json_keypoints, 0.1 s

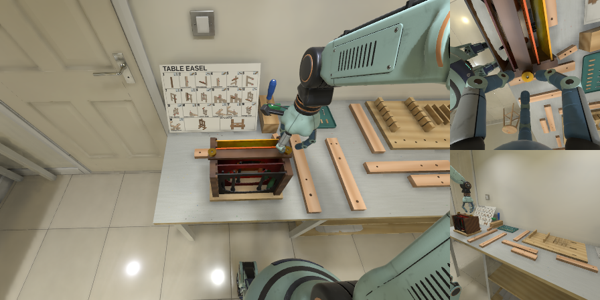R 380 39 268, 0 1 -100, 73 -68 0, 42, tips 0 -29 146, 25 14 146, -25 15 147. Base. Camera 40 213 742, 54 3 -84, 5 -100 0
{"arm": {"points": [380.1, 38.5, 387.6, 357.8, 60.0, 267.7, 403.0, 18.2, 267.6], "thumb": [0.0, -28.8, 146.1], "index": [24.9, 14.1, 146.2], "middle": [-24.9, 14.7, 146.9]}, "base": [0.0, 0.0, 0.000]}

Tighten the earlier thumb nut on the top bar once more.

{"arm": {"points": [382.0, 30.5, 374.7, 359.2, 50.7, 254.6, 405.4, 9.7, 254.8], "thumb": [0.0, -29.3, 146.2], "index": [25.1, 14.0, 146.2], "middle": [-24.8, 14.7, 147.0]}, "base": [0.0, -0.1, 0.000]}
